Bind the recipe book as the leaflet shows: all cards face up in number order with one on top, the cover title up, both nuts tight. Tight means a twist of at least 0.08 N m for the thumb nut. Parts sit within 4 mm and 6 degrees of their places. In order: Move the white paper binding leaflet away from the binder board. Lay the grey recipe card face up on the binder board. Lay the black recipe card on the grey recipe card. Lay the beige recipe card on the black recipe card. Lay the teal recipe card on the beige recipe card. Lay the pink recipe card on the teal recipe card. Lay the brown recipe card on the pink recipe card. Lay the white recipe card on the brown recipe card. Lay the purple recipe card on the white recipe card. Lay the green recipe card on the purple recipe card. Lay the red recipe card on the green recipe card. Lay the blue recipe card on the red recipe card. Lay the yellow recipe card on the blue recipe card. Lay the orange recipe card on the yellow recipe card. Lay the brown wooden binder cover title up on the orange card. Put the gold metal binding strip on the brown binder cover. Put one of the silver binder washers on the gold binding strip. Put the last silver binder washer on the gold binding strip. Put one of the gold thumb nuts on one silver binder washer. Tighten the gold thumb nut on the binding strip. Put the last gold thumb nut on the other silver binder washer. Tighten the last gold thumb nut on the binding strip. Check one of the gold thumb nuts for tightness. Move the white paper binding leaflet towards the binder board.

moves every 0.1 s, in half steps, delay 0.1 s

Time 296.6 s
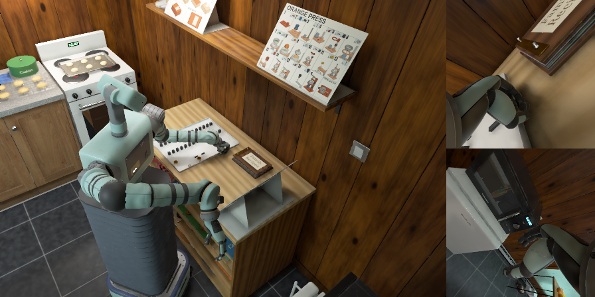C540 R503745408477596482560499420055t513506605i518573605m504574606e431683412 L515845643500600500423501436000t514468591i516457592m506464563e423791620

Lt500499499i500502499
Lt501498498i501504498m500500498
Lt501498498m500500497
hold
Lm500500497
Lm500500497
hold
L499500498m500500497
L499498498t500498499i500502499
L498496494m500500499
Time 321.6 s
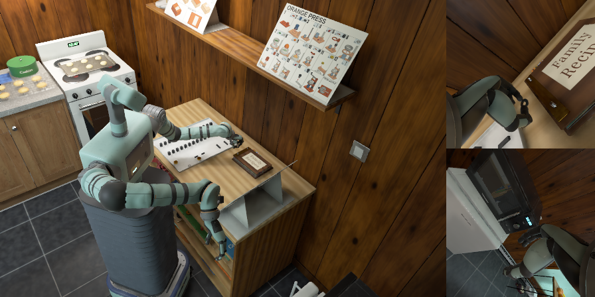C540 R503745409477595482560499420055t513506605i518573605m504574606e431683412 L535829643504600503421505439006t515475590i515450592m505463559e441790620

L527492499
L524492499
L526490501
L527490499
L524490499
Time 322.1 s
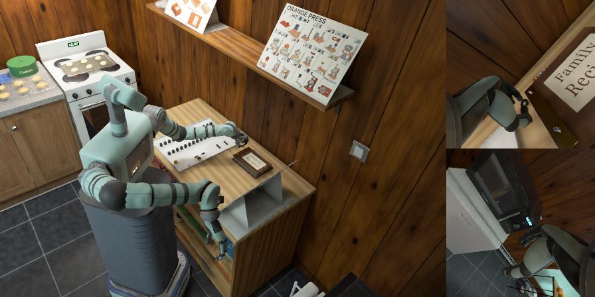C540 R504745409477595482560499420055t513506605i518573605m504574606e430683412 L543828643504600503421505439006t515475590i515450592m505463559e449788619

L523492500
L520492500
L512492499
L507492500
hold
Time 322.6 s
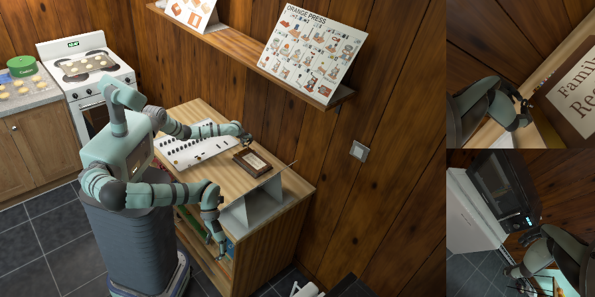C540 R504745409477595482560499420055t513506605i518573605m504574606e430683412 L549827643504600503421505439006t515475590i515450592m505463559e455786618

L499496498
hold
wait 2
L497500500
L497504500
L498506501
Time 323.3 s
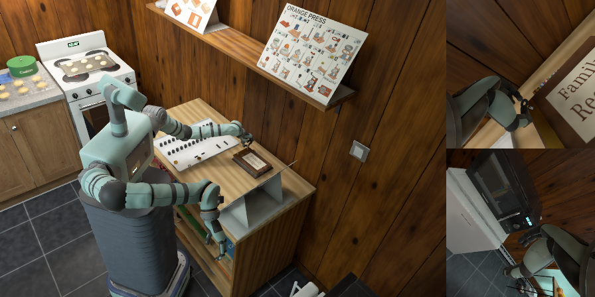C540 R504745409477595482560499420055t513506605i518573605m504574606e430683412 L550827643504600503421505439006t515475590i515450592m505463559e456785618

L498510501
L497508500
L497504500
L497500500
hold
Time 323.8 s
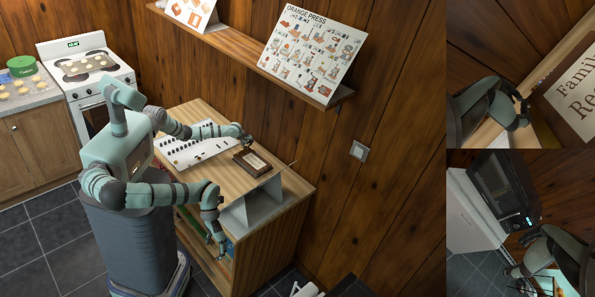C540 R504745409477595482560499420055t513506605i518573605m504574606e430683412 L550830643504600503421505439006t515475590i515450592m505463559e456786618

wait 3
L499498498
L499500498
L499502498
L497504500
L497504500
